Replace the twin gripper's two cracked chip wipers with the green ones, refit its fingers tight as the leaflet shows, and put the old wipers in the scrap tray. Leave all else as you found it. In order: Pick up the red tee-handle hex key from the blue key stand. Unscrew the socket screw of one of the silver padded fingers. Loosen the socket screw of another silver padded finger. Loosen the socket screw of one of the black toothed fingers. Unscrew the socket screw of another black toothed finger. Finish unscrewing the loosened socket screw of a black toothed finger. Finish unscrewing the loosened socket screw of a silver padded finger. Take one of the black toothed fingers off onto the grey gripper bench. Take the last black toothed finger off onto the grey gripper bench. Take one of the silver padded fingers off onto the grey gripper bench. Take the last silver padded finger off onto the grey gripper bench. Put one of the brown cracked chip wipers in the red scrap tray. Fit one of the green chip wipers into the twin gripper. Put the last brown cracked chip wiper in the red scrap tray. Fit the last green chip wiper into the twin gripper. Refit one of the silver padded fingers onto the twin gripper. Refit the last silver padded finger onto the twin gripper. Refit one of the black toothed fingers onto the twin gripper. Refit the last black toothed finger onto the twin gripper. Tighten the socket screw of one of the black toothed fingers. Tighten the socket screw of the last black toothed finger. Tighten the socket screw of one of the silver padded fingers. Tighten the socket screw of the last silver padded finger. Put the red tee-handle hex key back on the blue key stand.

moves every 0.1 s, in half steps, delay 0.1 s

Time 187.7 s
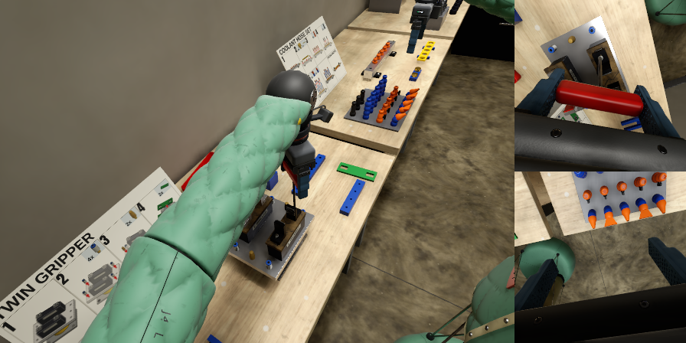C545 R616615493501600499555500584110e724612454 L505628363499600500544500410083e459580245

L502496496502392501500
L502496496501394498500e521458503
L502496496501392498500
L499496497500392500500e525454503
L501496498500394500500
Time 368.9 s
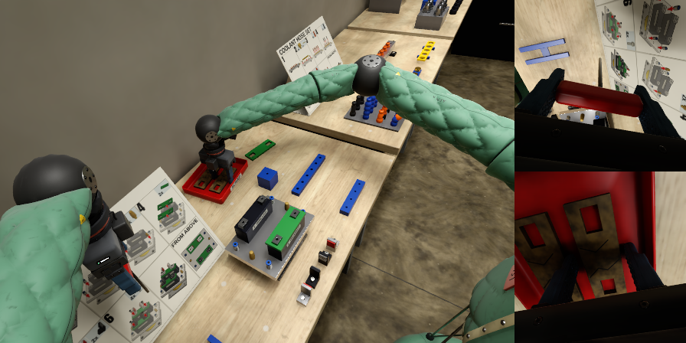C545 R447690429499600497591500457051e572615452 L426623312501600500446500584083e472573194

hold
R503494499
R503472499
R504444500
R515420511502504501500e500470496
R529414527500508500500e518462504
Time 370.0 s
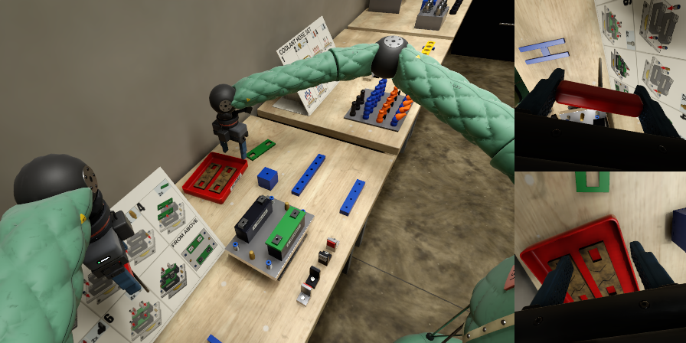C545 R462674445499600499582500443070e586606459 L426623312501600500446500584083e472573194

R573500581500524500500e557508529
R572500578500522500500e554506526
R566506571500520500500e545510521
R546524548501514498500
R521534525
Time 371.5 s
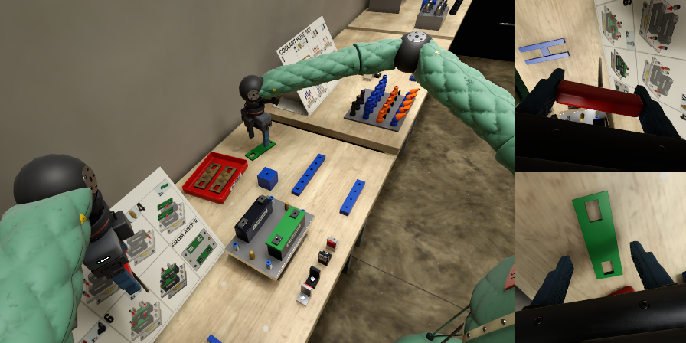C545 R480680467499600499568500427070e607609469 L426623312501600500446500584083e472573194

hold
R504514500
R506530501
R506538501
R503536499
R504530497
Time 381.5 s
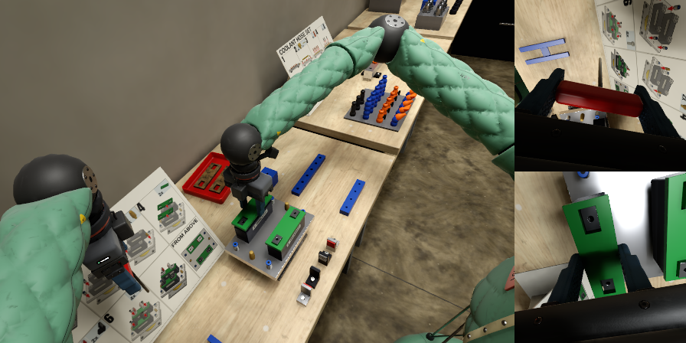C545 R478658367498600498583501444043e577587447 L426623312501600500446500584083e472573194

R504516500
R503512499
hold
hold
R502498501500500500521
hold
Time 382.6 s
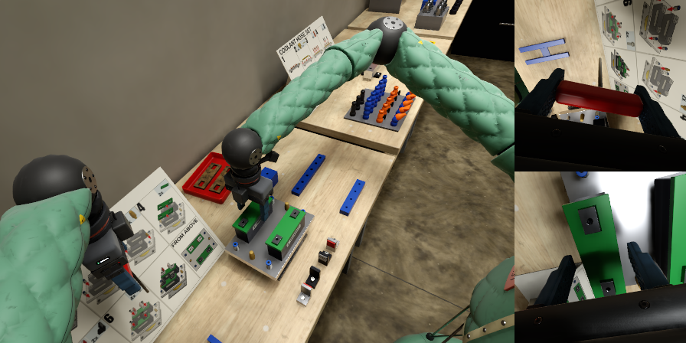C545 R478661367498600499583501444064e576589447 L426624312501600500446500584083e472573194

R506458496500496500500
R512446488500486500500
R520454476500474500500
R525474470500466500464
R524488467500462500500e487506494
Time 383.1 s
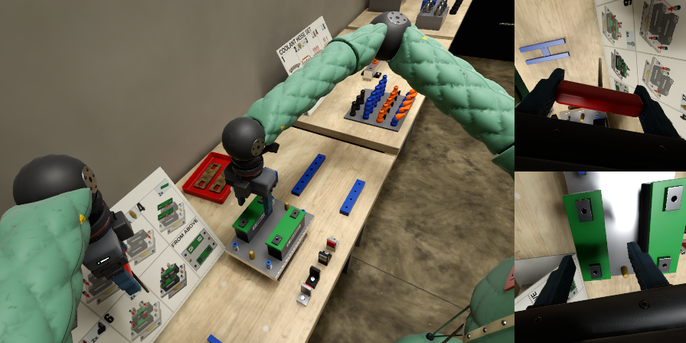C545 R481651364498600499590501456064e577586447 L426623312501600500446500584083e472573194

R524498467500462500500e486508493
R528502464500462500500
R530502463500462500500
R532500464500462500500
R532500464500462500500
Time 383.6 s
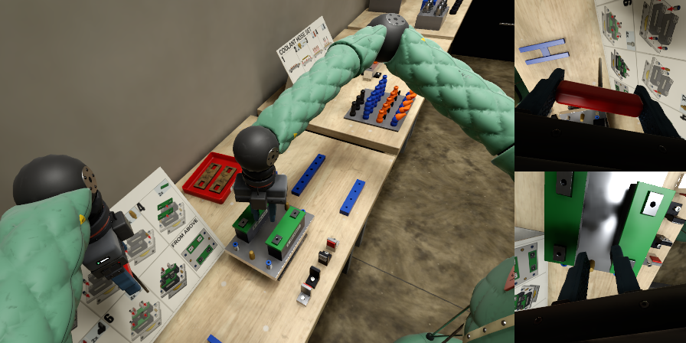C545 R487652355499600498599501489028e576586446 L426624312501600500446500584083e472573194

R531502466500462500500
R531500466500460500500e484512492
R528500469500462500500
R527502466500462500500
R527506466500462500500
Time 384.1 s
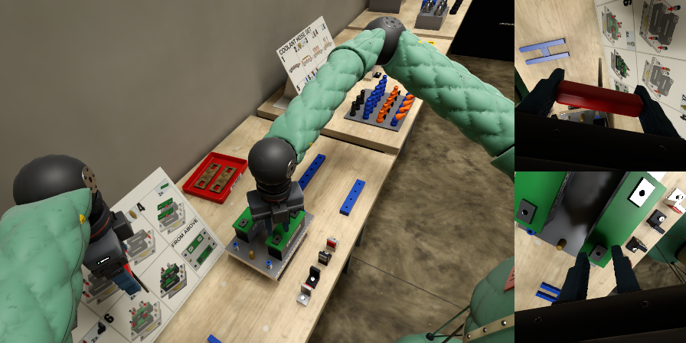C545 R495652346499600498597501524028e574588445 L426623312501600500446500584083e472573194

R528508464500462500500
R528510464500462500500
R529516463502462501500e475518488
R529524463502462501500e475518488
R529532463500462500500
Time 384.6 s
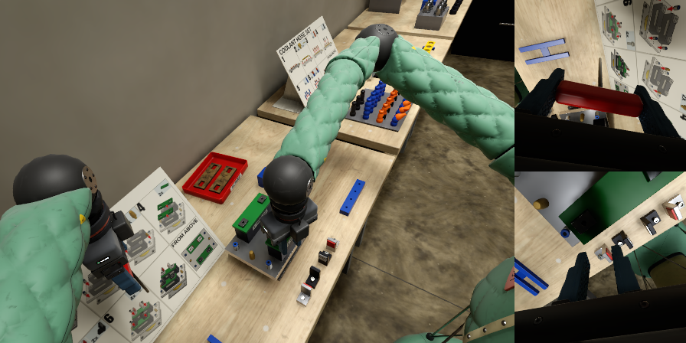C545 R501656337499600499583501556028e569591443 L426623312501600500446500584083e472573194

R530542465501462498500
R530550465500462500500
R528556469500464500500
R522556477500472500500
R513552486500484500500e480536495
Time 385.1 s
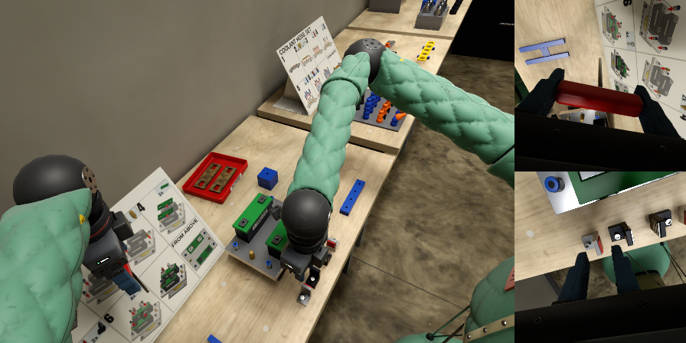C545 R508669328500600500560500580028e563598440 L426624312501600500446500584083e472573194

R507536494500492500500e486528496
R505516498e494516499
hold
hold
hold
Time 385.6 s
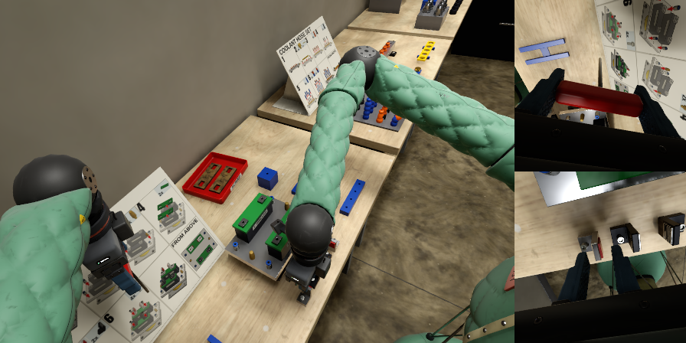C545 R509676327500600500555500583028e560602439 L426623312501600500446500584083e472573194

R502514496
R499530493500502500500
R499538493
R502534496
R503522499
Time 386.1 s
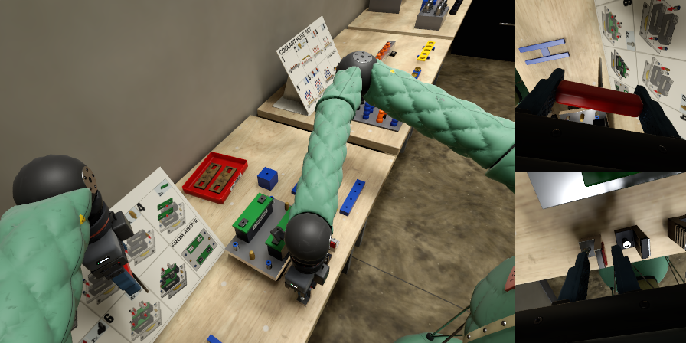C545 R508682325501600500556500583028e558606438 L426624312501600500446500584083e472573194

hold
hold
R504496500499500502472
hold
hold
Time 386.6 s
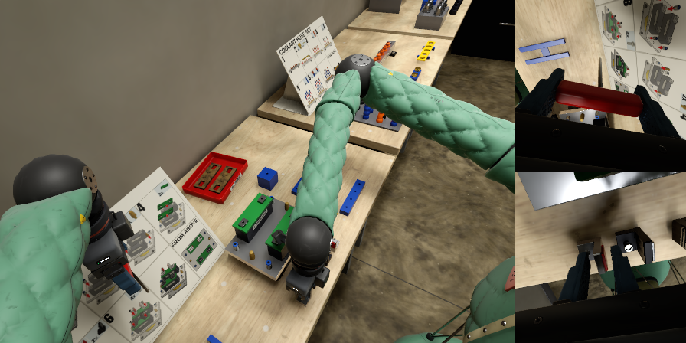C545 R509684325500600499556500583015e558607439 L426623312501600500446500584083e472573194

hold
R502494501
R502480501
R502466501
R502474501
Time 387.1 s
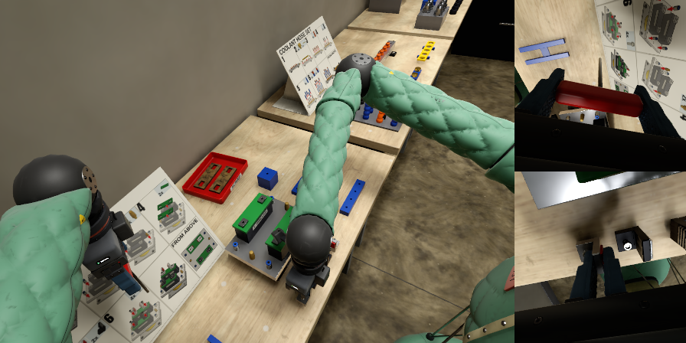C545 R508682325500600499556501583010e558607439 L426624312501600500446500584083e472573194

R503488499
hold
hold
R503472504e503492499
R501444507e512474503
R493420514e518462504
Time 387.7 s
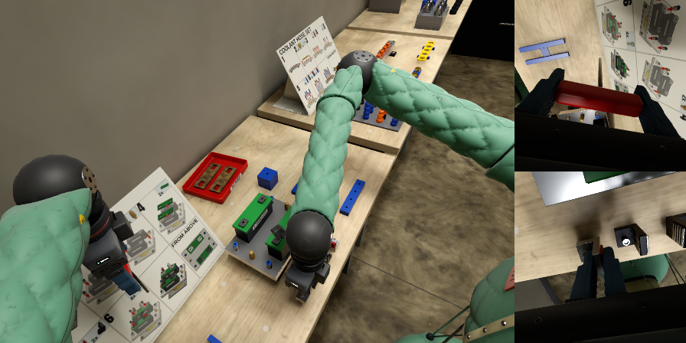C545 R508678325500600499556500583010e559604439 L426624312501600500446500584083e472573194

R484408519
R476400528
R470404535
R463412547
R456424557e522482510
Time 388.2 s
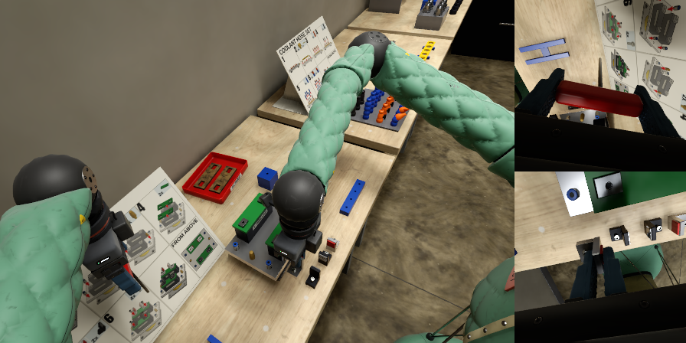C545 R503655331500600499556501583010e565593441 L426623312501600500446500584083e472573194

R445448569e516496512
R436472576e509512513
R429492580e503522512
R430500578e497526507
R439504569502498501500e494522504
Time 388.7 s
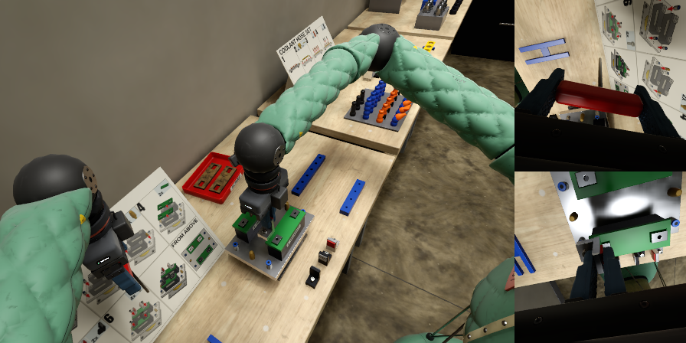C545 R487644349500600499556501583010e570592444 L426624312501600500446500584083e472573194

R447508561
R464518543
R482526520
R495518506
hold
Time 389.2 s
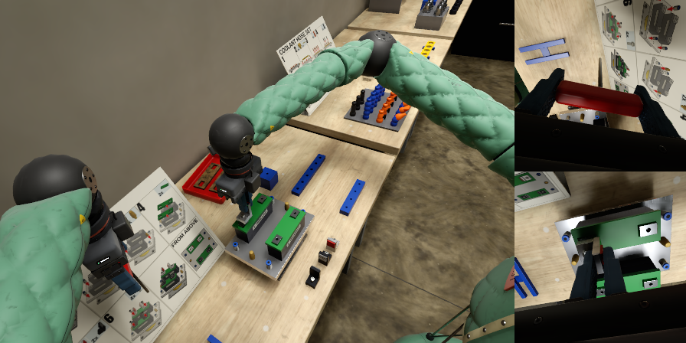C545 R475648363500600500555500583010e570596446 L426624312501600500446500584083e472573194

hold
hold
R501498498
R499500497500502500500
R502500496
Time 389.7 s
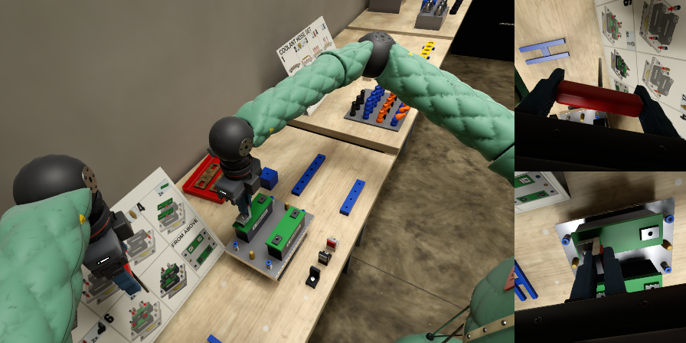C545 R475649363500600500555500583010e570597446 L426623312501600500446500584083e472573194

R506498496
R509498500
R507500503
R505502504
R503502504
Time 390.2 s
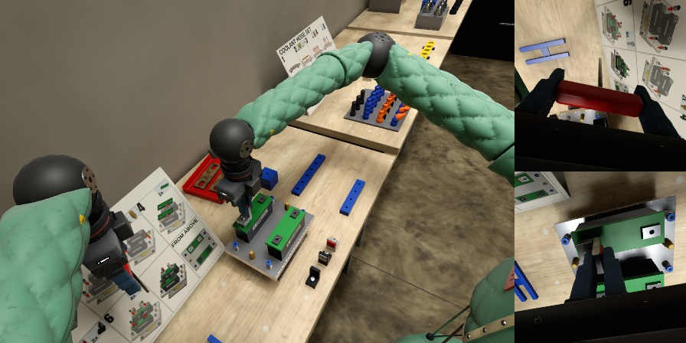C545 R475650362500600500556500583010e570597446 L426623312501600500446500584083e472573194

R504502502
R504504500
hold
R503502499
R501498498
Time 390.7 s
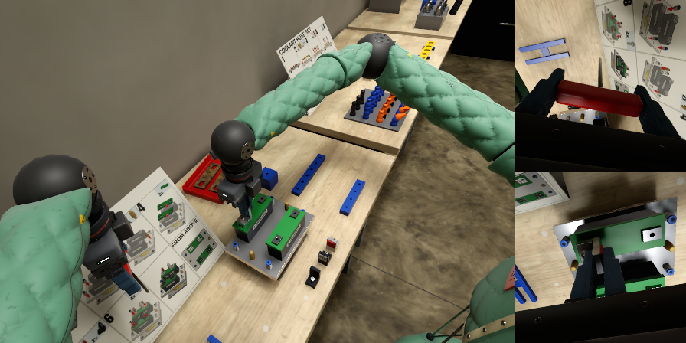C545 R475651363500600500556500583010e570598446 L426623312501600500446500584083e472573194

R500498496
hold
hold
R503498499498500499518
hold
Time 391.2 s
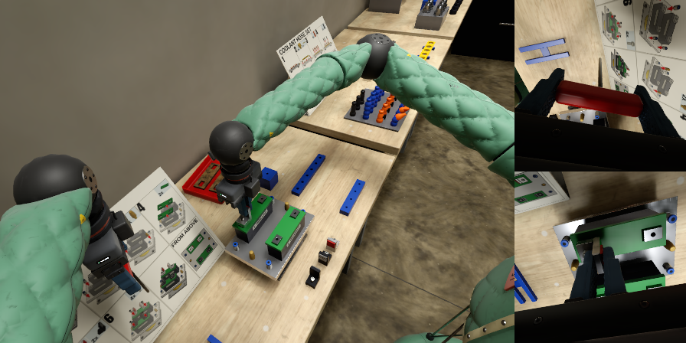C545 R475651362500600500556500583010e569598446 L426623312501600500446500584083e472573194

hold
R503498499499500502500
R503492499
R502468501
R505444503
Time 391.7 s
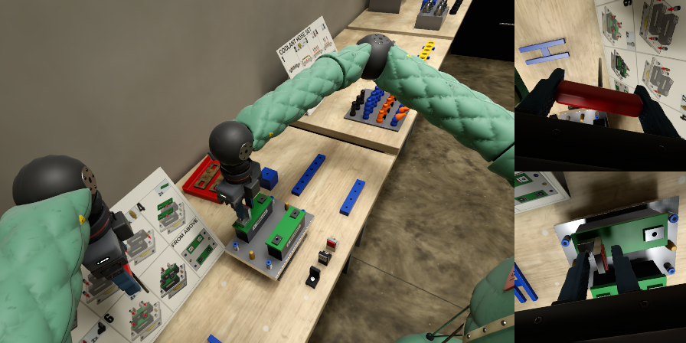C545 R475651362500600500556500583028e569598446 L426624312501600500446500584083e472573194

R526444501
R550464497e522484510
R574492493e530494521
R590514487e534508527
R602530484e537516530
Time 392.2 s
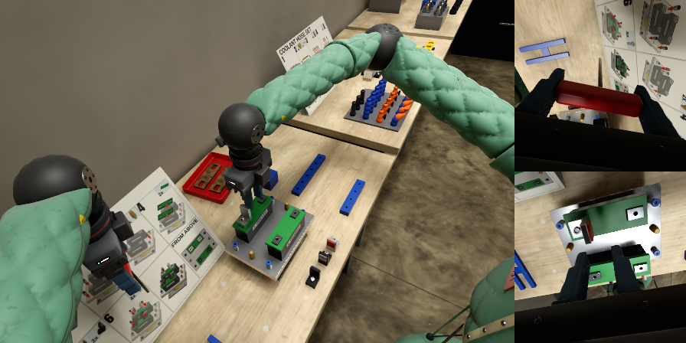C545 R484642361500600500556500583028e575593448 L426623312501600500446500584083e472573194

R607538484e538520531
R609542485e538522531
R609548485e537526530
R601560483e529532527
R588570486e522538524
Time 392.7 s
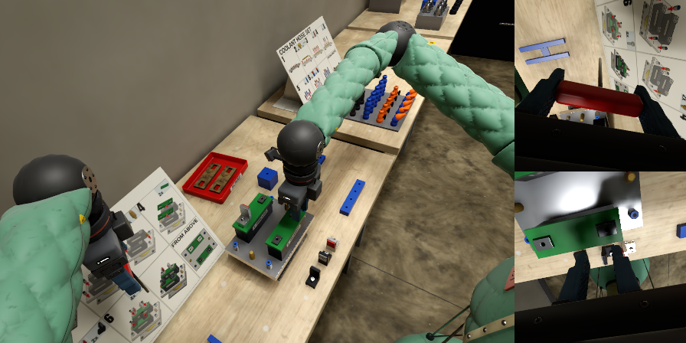C545 R511653357500600500556500583028e587596457 L426623312501600500446500584083e472573194

R577578492
R563578497
R542568500
R524554500
R509530500
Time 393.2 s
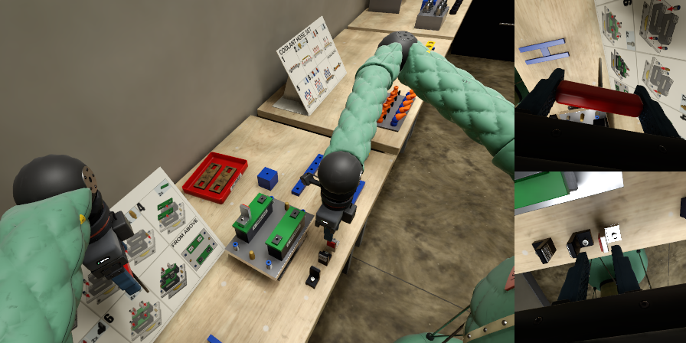C545 R528672355500600500556500583028e592606462 L426624312501600500446500584083e472573194

hold
hold
hold
R501514503e497508501
R499530506500498500500
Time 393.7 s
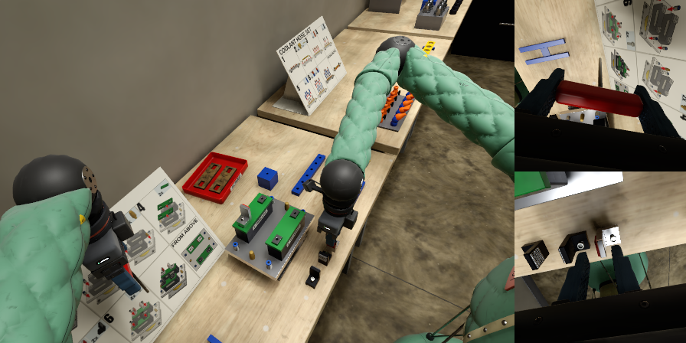C545 R529676355500600500556500583028e592608463 L426623312501600500446500584083e472573194

R499536506
R500532504
R501518503
hold
R503498499
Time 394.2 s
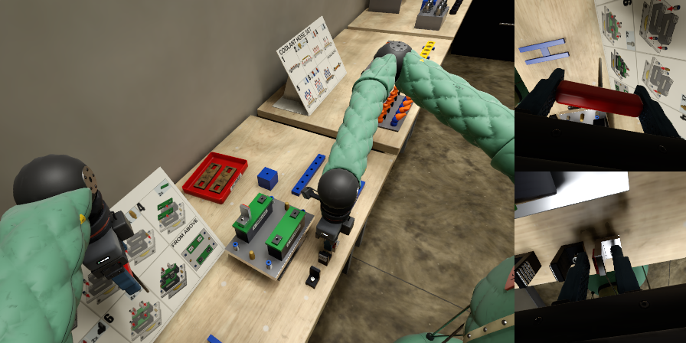C545 R528684356501600500555500583028e591612463 L426624312501600500446500584083e472573194

R503498499500500500472
hold
hold
hold
R504494502
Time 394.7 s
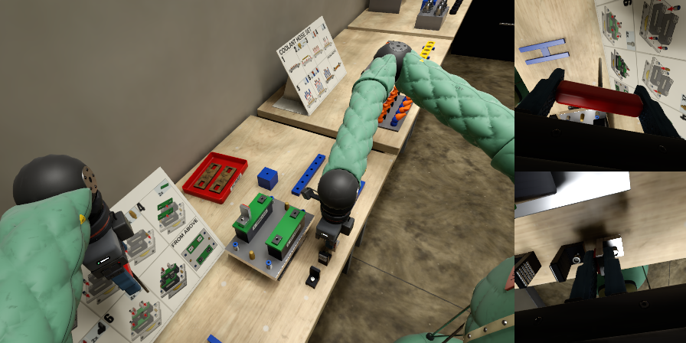C545 R528684356501600500555500583010e591612463 L426624312501600500446500584083e472573194

R504480502
R505466503
R504470500
hold
R502496501
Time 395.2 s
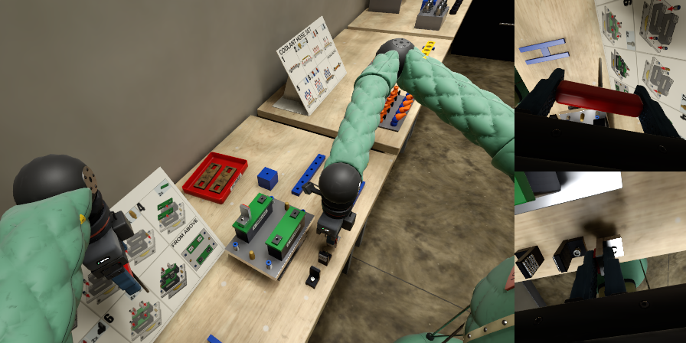C545 R529680356501600500555500583010e592610463 L426623312501600500446500584083e472573194

hold
hold
R502470501
R496442503e506470496
R487416505e507458494
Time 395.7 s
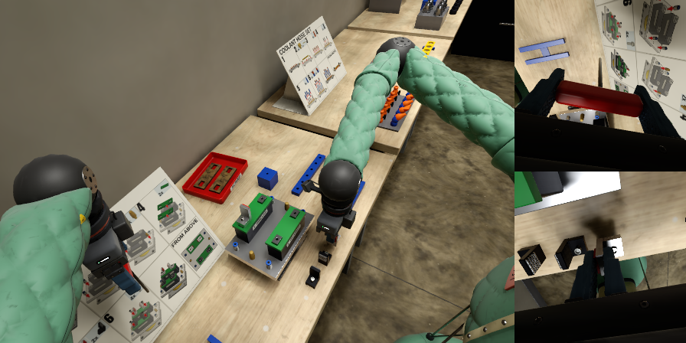C545 R529676357501600499555500583010e593609463 L426624312501600500446500584083e472573194

R477408507e502458490
R469402514e502462490
R461400522e502464490
R446410525e494470489
R430424527e477480483
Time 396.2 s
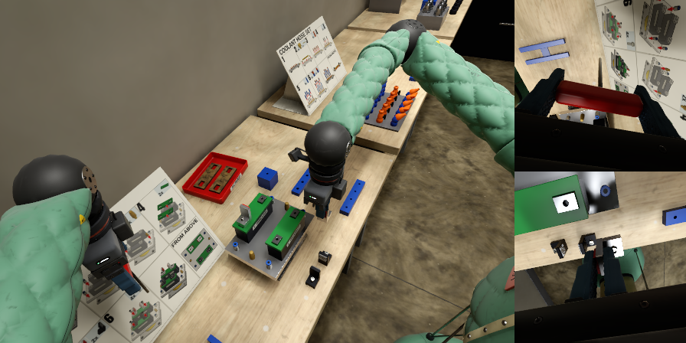C545 R520652360501600499555500583010e595597461 L426624312501600500446500584083e472573194

R414452528e463496480
R402474534e457506480
R399492536499502502500e453512478
R404496535501502503500
R414500533
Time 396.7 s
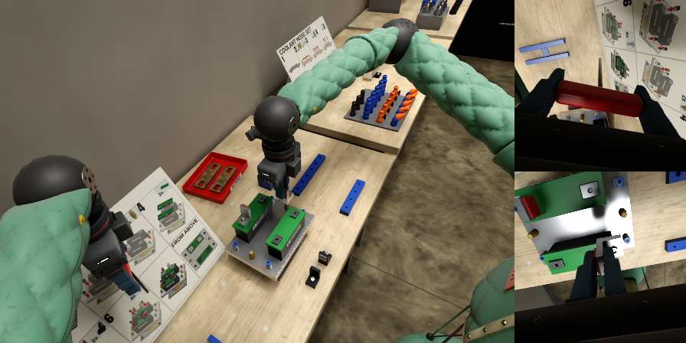C545 R496643368501600499556500583010e587594456 L426624312501600500446500584083e472573194

R428504526
R454516518
R478528509
R496522505
hold
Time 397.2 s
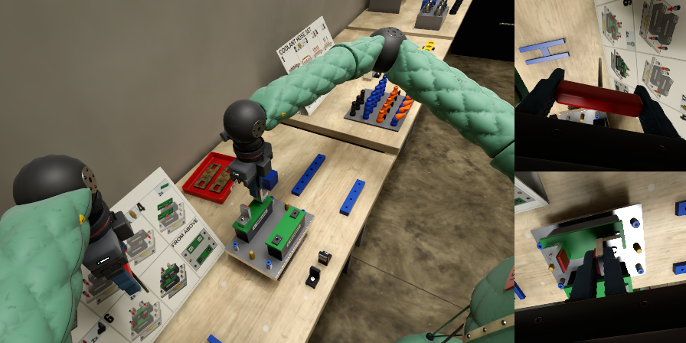C545 R482648373501600499556500583010e580598453 L426624312501600500446500584083e472573194

hold
hold
R504502502
R504508502
R501508503e493506497
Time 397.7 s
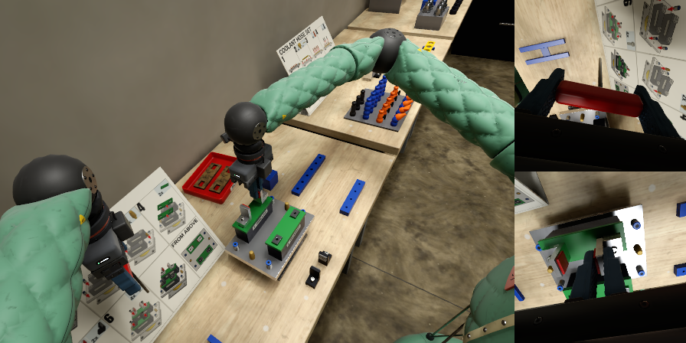C545 R482649374500600500556500583010e580598453 L426623312501600500446500584083e472573194

R498504504
R497502501
R500502496
R503502495
R504504497
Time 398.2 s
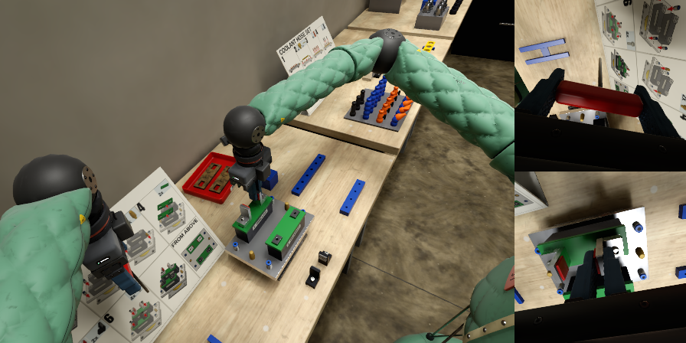C545 R481651374501600500556500583010e579598453 L426623312501600500446500584083e472573194

R503504499
R502502501
R502502501
R504504502
R505502504
R505500504
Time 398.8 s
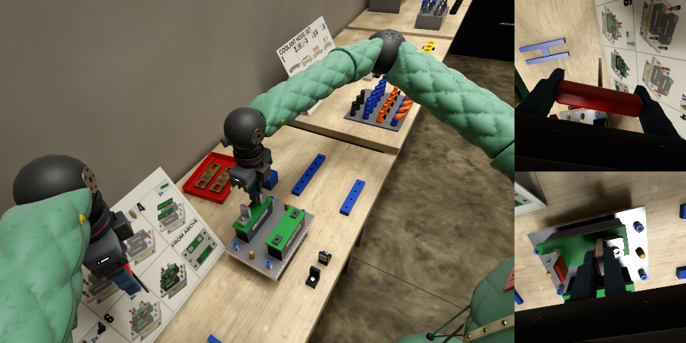C545 R481651373501600500556500583010e579599453 L426623312501600500446500584083e472573194

R505500504
hold
hold
hold
R504500502500502500518
hold
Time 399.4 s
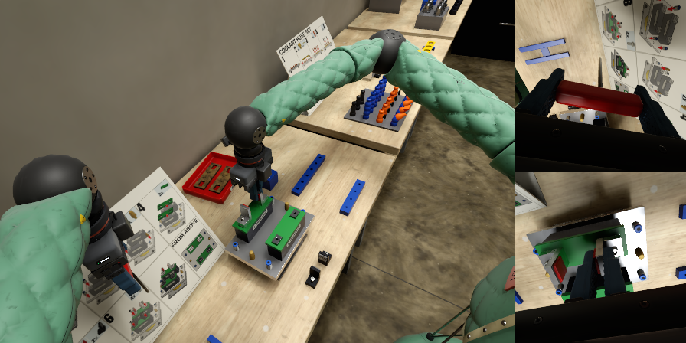C545 R482651374500600499556500583010e580599453 L426623312501600500446500584083e472573194

R504500502500500500500
hold
R502482501
R502456501
R512444493
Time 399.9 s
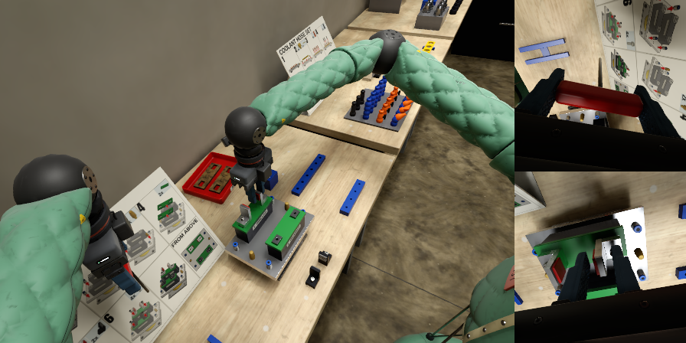C545 R482651374501600499556500583028e580599453 L426624312501600500446500584083e472573194

R528450478
R544472459e500486496
R557496445e497492496
R564520435e491502496
R566534425e482510491
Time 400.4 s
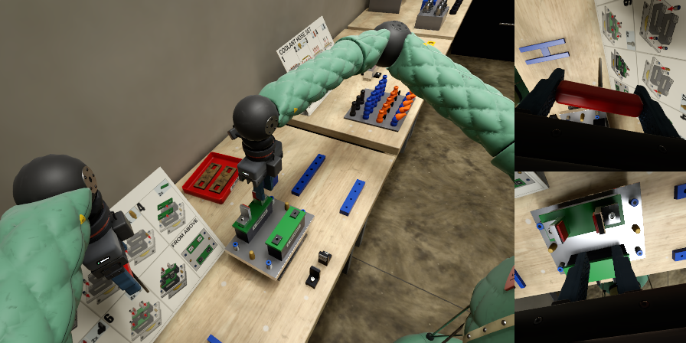C545 R489642366500600500556500583028e581593453 L426623312501600500446500584083e472573194

R565544422e476514489
R563548423e473516487
R562554430e470522488
R562566434e468530489
R553574443e466536488
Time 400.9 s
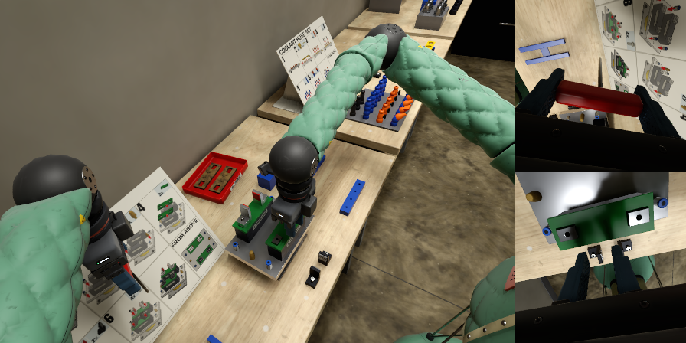C545 R506655347500600500556500583028e577595450 L426623312501600500446500584083e472573194

R544582452e466540488
R529572467
R520560481
R511538492
R505516498
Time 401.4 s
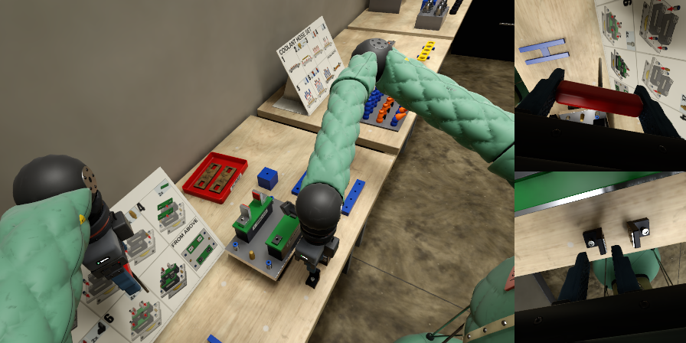C545 R515674336501600500556500583028e569602447 L426624312501600500446500584083e472573194

hold
hold
R502512505500498500500
R502528510
R503538508
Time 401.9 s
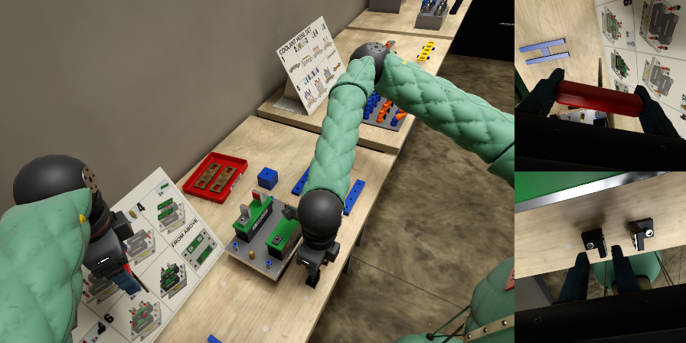C545 R515677336501600500556500583028e569605447 L426623312501600500446500584083e472573194

R501534503
R503520499
R503506499
hold
R502498501500500500472
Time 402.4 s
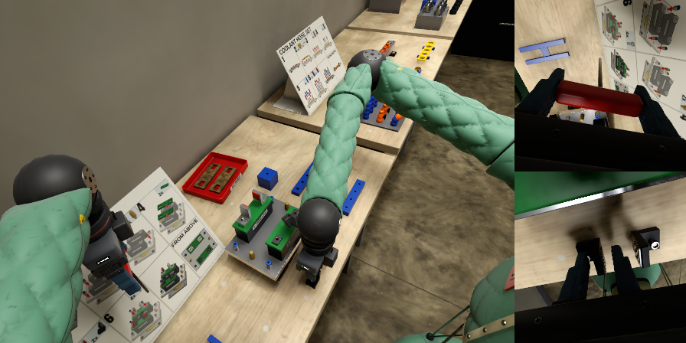C545 R515685336501600499556500583028e568609448 L426624312501600500446500584083e472573194

R502496501
hold
hold
hold
hold
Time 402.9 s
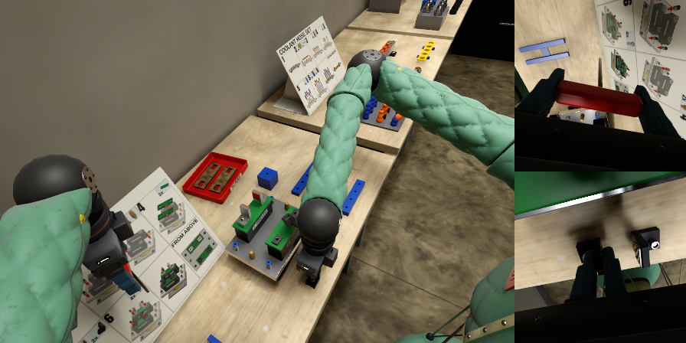C545 R515684336501600500556500583010e568609448 L426624312501600500446500584083e472573194

R502494501
R502482501
R502468501e504484500
R504472502
hold
hold
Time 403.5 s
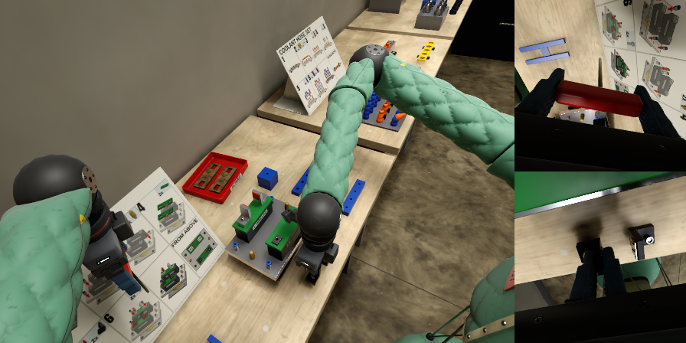C545 R515680337501600500556500583010e569606448 L426623312501600500446500584083e472573194

hold
R502472501
R501444503
R491416509
R482404516e514460498
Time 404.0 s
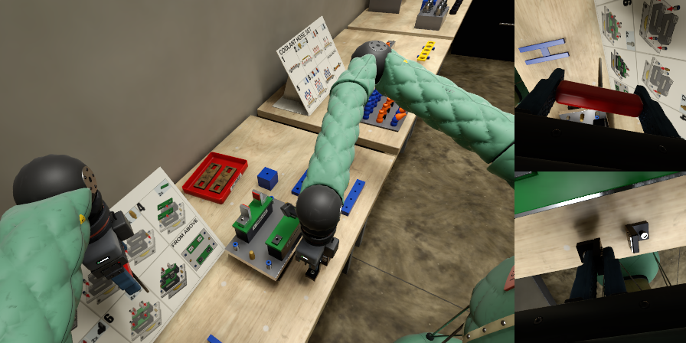C545 R515673337501600499556500583010e570604448 L426624312501600500446500584083e472573194

R472400518e514458498
R465404519e509466495
R460408523e507472494
R458420529e504478495
R453454533e497494496
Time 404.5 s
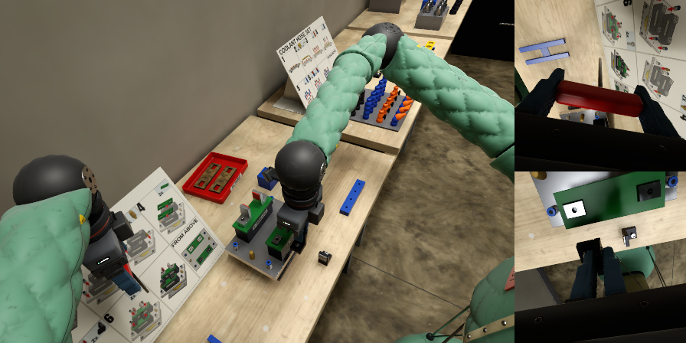C545 R506649342501600499556500583010e574592447 L426624312501600500446500584083e472573194

R447484537e492510498
R461514526
R478524514
R494516504
hold
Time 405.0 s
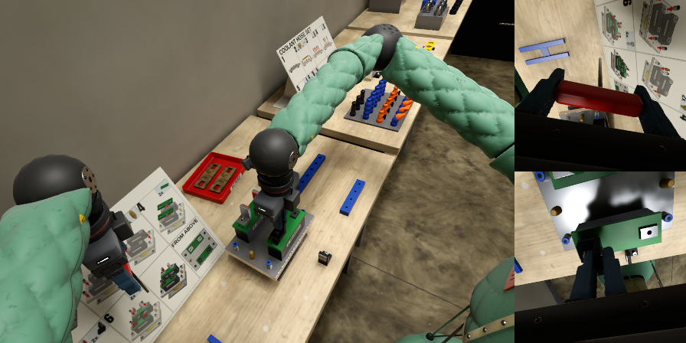C545 R495649349501600499556500583010e574593447 L426624312501600500446500584083e472573194

hold
R503496499500502500500
R502498501
hold
hold
